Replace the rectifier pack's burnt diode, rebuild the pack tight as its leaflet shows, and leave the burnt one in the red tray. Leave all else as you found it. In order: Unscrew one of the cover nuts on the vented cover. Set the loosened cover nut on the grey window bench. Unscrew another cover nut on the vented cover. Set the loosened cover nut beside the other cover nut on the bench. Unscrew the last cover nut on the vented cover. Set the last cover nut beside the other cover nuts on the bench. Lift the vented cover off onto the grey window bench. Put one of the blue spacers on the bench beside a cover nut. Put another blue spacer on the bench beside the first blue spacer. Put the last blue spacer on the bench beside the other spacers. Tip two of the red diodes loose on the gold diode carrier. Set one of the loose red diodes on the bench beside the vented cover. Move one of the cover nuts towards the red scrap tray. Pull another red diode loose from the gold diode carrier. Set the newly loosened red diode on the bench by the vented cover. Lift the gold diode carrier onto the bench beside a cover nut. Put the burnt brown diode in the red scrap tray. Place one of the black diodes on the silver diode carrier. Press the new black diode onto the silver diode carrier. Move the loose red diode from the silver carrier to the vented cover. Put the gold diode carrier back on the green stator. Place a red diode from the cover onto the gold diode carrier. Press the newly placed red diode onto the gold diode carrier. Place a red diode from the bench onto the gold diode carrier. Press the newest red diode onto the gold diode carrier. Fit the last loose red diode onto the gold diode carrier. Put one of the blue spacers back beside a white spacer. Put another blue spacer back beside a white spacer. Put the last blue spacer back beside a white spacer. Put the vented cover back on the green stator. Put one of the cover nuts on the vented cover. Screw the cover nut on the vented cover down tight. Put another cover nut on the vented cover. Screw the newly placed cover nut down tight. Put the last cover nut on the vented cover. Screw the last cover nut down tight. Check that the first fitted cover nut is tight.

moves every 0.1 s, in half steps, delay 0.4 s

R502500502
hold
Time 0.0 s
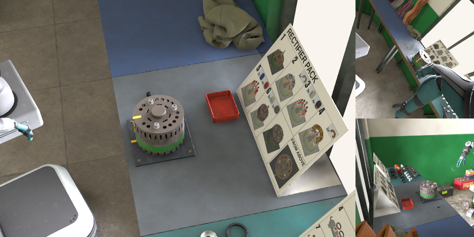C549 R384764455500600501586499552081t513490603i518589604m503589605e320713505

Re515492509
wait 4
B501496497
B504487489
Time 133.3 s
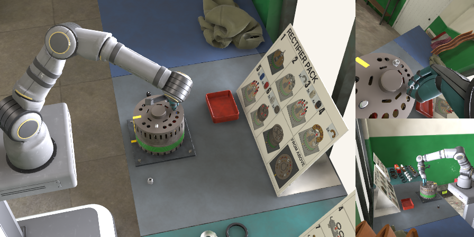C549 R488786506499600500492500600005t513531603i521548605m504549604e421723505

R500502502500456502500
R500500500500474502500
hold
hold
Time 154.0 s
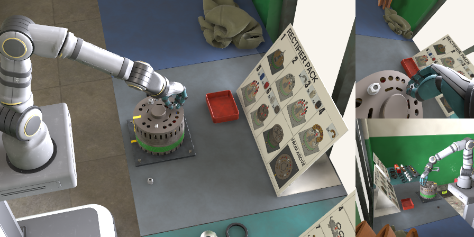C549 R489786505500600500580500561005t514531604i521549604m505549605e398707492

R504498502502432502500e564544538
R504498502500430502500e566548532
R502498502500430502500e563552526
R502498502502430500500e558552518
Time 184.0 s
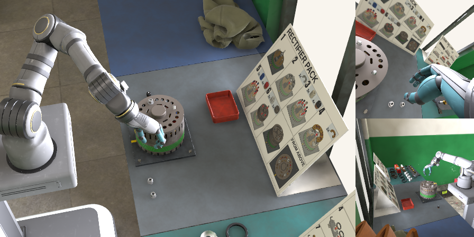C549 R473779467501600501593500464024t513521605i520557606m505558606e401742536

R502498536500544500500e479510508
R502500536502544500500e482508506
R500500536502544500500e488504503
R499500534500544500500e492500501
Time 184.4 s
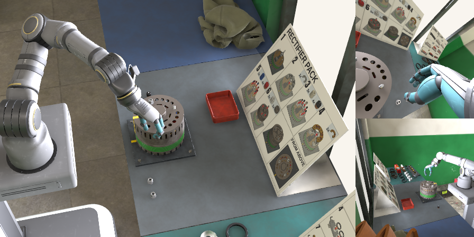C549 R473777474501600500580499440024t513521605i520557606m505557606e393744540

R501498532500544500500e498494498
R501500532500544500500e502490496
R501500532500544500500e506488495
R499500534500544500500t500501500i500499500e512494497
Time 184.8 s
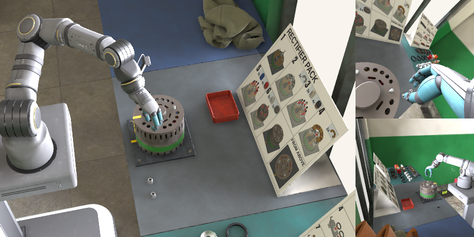C549 R473777481501600500560500420024t513521605i520557606m505557606e389746541

R499502534500542500500e516492494
R499502532502542500500
R501502532502544500500e526500495
R501502532500544500500e527494493
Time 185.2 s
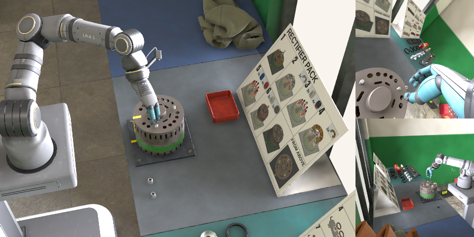C549 R473777487501600499535499406024t513521605i520557606m505557606e389744540

R499502532500544500500
R497504530500544500500e529496491
R497504530502544500500
R499504530502542502500e531488485
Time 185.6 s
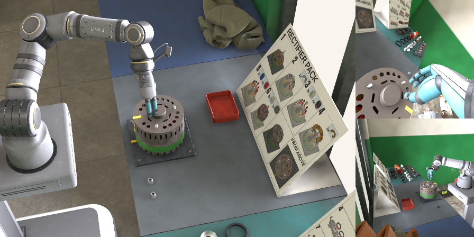C549 R472777494502600499508499400022t513522605i520557606m505557606e392744540

R497504530502542502500e530486483
R497506530500544500500e528482481
R497506530500544500500e528486483
R497506528500542500500e528486481
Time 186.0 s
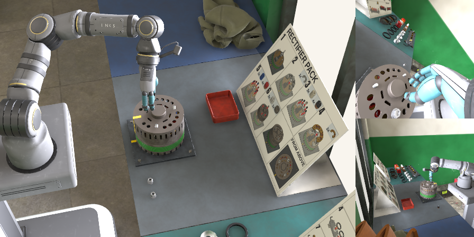C549 R471778501502600499476499403022t513522605i520556606m505557606e399743538

R496506522502536500500
R498506516502526500500
R499502510502516500500
hold
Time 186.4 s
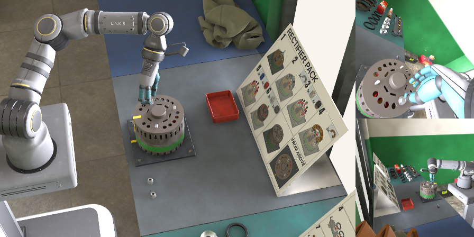C549 R470779507501600498453499412022t513522605i520556606m505557606e403741535

hold
hold
R502504498e500494498
R502510498
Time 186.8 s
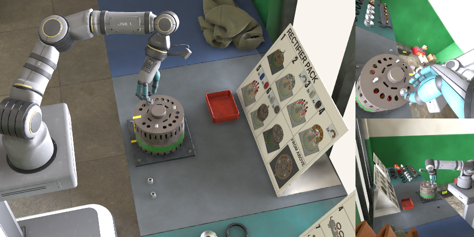C549 R470780511501600499438499422022t513522605i520556606m505557606e407741534

R502516498e500490496
R500520498
R500522498
R500522498
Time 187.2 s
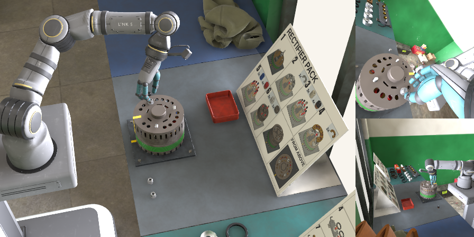C549 R470780511501600499437500423022t513522605i520556606m505557606e407741533

R502520500
R502514498
R502508498
hold
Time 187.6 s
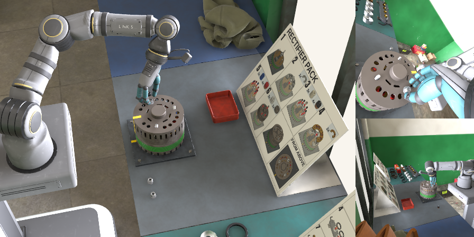C549 R470784511501600499437500423022t513522605i520556606m505557606e407740533

hold
Rt500506500i500493500m500494500
R500502498
Rt500507499i500493499m500494499
Rt500505499i499496499
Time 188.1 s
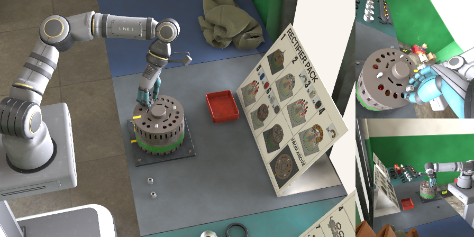C549 R470786511501600499437500422022t513522605i520556606m505557606e407741534

Rt501512496i499493498m500494498
Rt500502500i499499500m500499500
Rt500507498i499496499m500497499
Rt501513495i499494498m499493497
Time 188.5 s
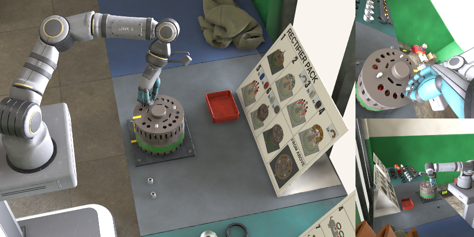C549 R470787511501600499437500422009t513528604i520549605m505551605e407741534

Rt501515494i499493497
Rt501513495
R500500498500494500500t501511496i499494498
R500500498500482500500e486488499
R500500498500464500500i499495498
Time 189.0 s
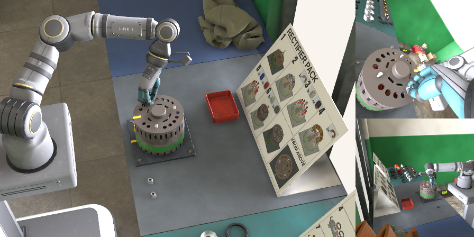C549 R470787511501600499437500422001t514533603i520546605m505548605e407741534

R500500496500448500500t500509497m501498499
R500500496500438500500t499506498i499497499m501500500
R499498494500434500500t499504499m501502501
R499498494500432500500t498502499i499499500
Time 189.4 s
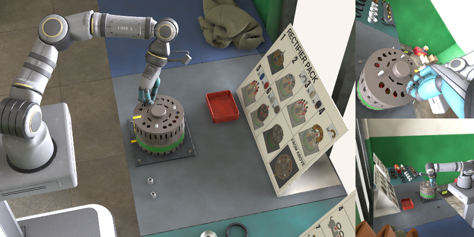C549 R470787511501600499445500416000t514534603i520546605m504544603e404739534

R502498496500432500500t498501500m500504502
R502500496500432500500i499500500
R502500496500432500500t497501500m500504502
R502500498500432500500t497501499i500501500
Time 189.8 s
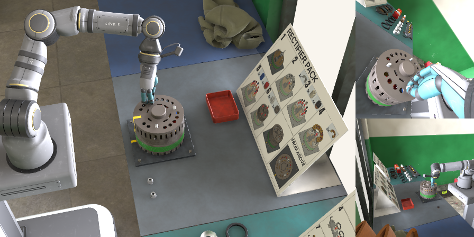C549 R470787511501600499478500403000t515533604i520545605m505543603e397736535

R502500498500432500500t497501499
R502500498498432500500
R502500498500432500500t499502499
R502500498500432500500t500506499i500497500m500499500
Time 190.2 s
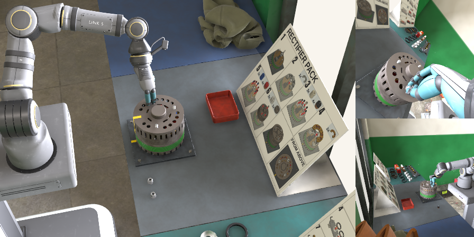C549 R470786510501600500521500402002t515531604i519546605m505545604e386731533

R502500498500432500500t500510497i499495499m500497499
R502500498500434500500
R502502498500434500500t500508498
R502502498500434500500t500505499i500497499m500498500
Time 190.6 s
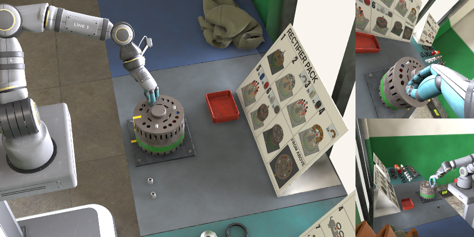C549 R471786510501600500561500421003t513531604i520547605m505547604e377724526

R502500498500432500500t499504499i500498499m501499500
R502500498500432500500t499503499i500499499
R502500498500432500500t499502499m500500499
R502502500500434502500
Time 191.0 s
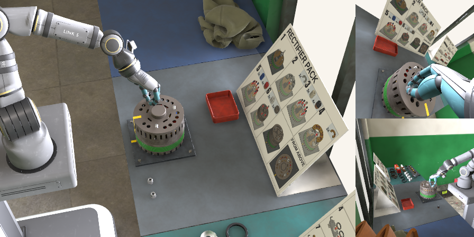C549 R471786510501600501589499454002t514532604i520546605m505546604e372715515

R502502500500434502500t499501500i500499500
R502502500500432502500m501500500
R502502498500432500500
R502502500500432500500
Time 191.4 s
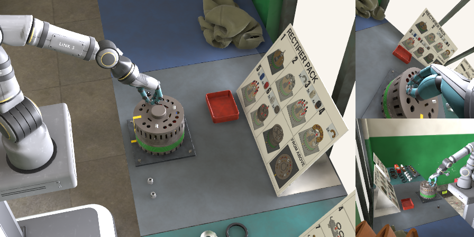C549 R471786510501600501600499496003t514531604i520546605m505547605e373707498

R502502500500432500500
R502502502500430500500t500501499i499500500
R502502502500430500500
R502502500500432500500
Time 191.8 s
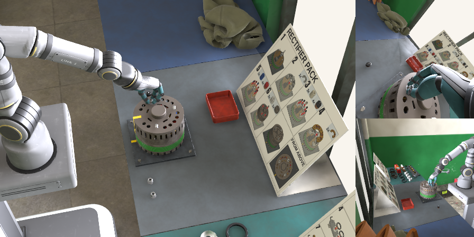C549 R471786511500600501593500538003t513531605i520546605m506547604e378705485

R500502500500432500500m500501501
R500502500500432502500
R500502500500432502500
R500502500500432502500
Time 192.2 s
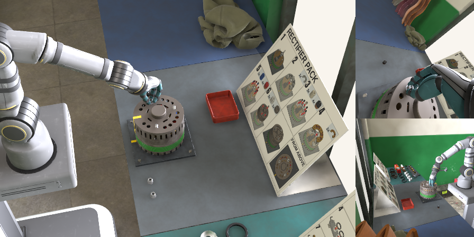C549 R472786511500600501568500573004t513530604i520546605m506547604e385704482

R500502500500430500500
R500502500500430500500
R500502498500432500500
R500502498500432502500
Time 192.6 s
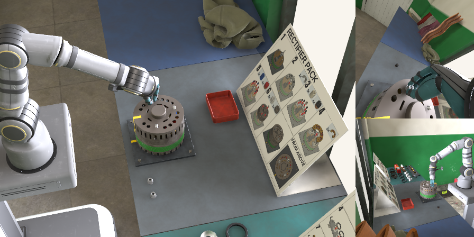C549 R471786512499600501531500595004t514530604i520546605m505547604e394705481

R500502498500432502500
R500502498500432502500
R500502498498432500500
R498502498498432500500
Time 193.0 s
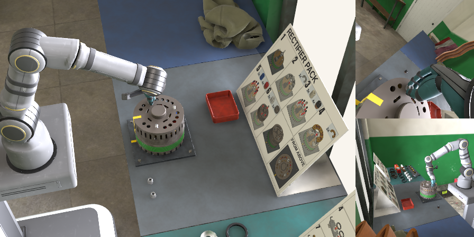C549 R471786512499600500488500599004t514530604i520547605m505547605e404708480

R498502498498432500500
R500502498500432500500
R500502498500432500500
R500502496500432500500
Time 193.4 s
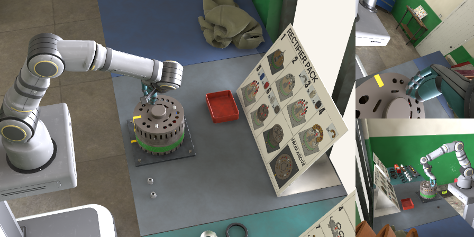C549 R471786512499600500447500585004t514530604i520547605m505547605e414713480

R500502496498432500500
R500502496498438500500
R500502496498450500500
R500502496500466500500
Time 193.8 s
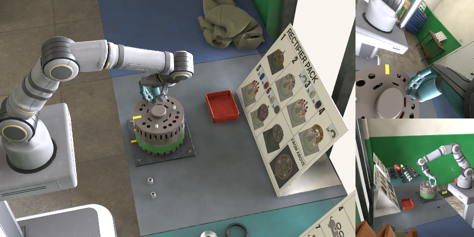C549 R470786512499600500416499554004t513530604i520546605m505546604e421717482

hold
hold
R502502496
R502502496498500500500
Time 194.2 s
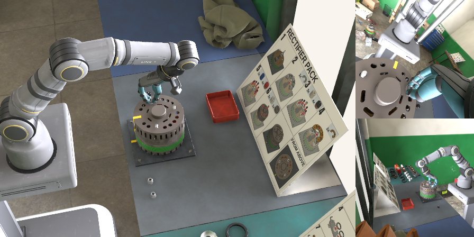C549 R470786512499600499402499518004t513529604i520546605m505546604e425721485

hold
hold
Rt500501500m500501500
Rt500499500m500499500
Ri500501500m500501500
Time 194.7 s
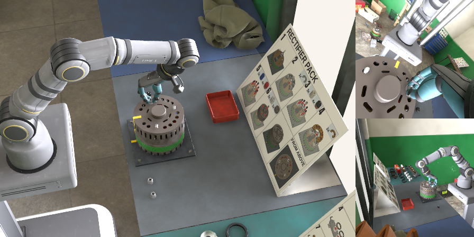C549 R470786512499600499401499515004t513529604i520546605m505546604e426721486

Rt500498500i500502500m500502500
Rt500498500i500504500m500504500
Rt500497500i500505501m500505501
Rt500495500i500511501m500510501
Rt500494500i501512501
Rt500494500i501511501m500505501
Ri501504500
Rt499495500
